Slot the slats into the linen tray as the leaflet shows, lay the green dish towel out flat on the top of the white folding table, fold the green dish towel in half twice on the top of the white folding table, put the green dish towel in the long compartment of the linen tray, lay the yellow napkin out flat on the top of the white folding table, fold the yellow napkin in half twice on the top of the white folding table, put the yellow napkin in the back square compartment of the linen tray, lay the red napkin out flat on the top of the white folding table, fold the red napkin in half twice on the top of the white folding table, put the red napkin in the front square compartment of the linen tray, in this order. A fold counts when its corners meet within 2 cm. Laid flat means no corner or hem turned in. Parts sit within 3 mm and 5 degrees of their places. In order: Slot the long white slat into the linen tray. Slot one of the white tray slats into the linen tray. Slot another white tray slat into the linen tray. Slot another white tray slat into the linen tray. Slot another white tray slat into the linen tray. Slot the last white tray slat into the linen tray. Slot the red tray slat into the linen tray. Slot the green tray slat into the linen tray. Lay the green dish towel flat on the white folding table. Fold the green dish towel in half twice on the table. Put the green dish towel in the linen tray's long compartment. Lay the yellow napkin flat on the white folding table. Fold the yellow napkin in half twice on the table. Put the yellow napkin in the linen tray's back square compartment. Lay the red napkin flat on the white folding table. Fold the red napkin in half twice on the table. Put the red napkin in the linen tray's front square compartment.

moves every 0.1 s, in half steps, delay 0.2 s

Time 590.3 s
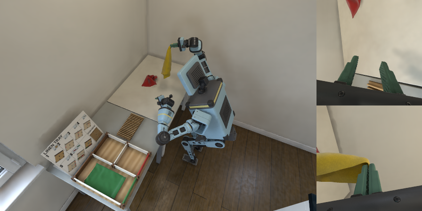C550 R530712605410534526467406509002e610752630 L503804517455564562538577448044e515789409

hold
hold
hold
hold
hold
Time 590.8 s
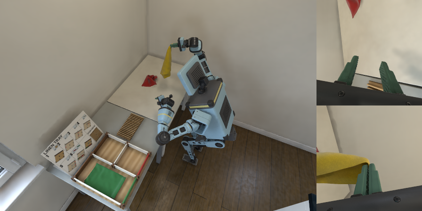C550 R530712605410534526467406509002e610752630 L503804517455564562538577448044e515789409

hold
hold
hold
hold
hold
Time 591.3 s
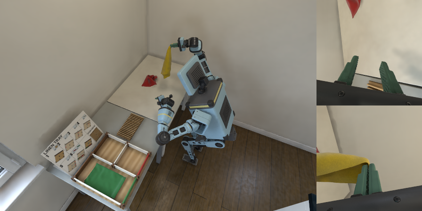C550 R530712605410534526467406509002e610752630 L503804517455564562538577448044e515789409

hold
hold
hold
hold
hold
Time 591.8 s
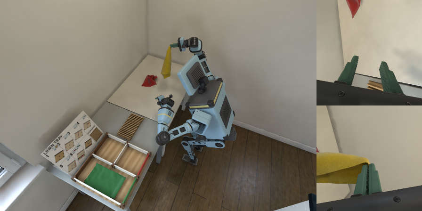C550 R530712605410534526467406509002e610752630 L503804517455564562538577448044e515789409

hold
hold
hold
hold
hold
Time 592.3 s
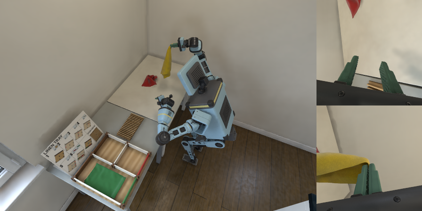C550 R530712605410534526467406509002e610752630 L503804517455564562538577448044e515789409

hold
hold
hold
hold
hold
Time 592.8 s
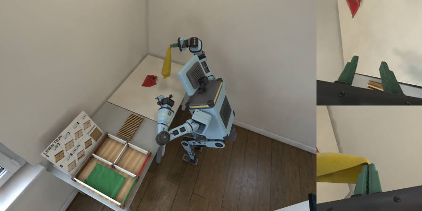C550 R530712605410534526467406509002e610752630 L503804517455564562538577448044e515789409

hold
hold
hold
hold
R490502499514496496500 L504496514509494492500
R480504498525494492500 L507492528520488483505
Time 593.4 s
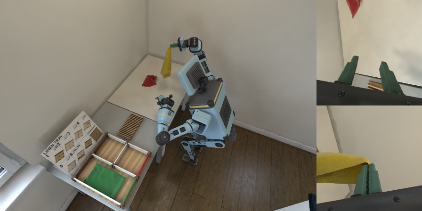C550 R530712605410534526467406509002e610752630 L503804517455564562538577448044e515789409

R476504498530492492500 L508492533523486480500e489504518
R477502497532492491500 L506492531523486480500
R479502496532492491500 L510490533525486479497
R479500496532492491500 L512490532525486479500
R477502497530492492500 L510492533525486479500
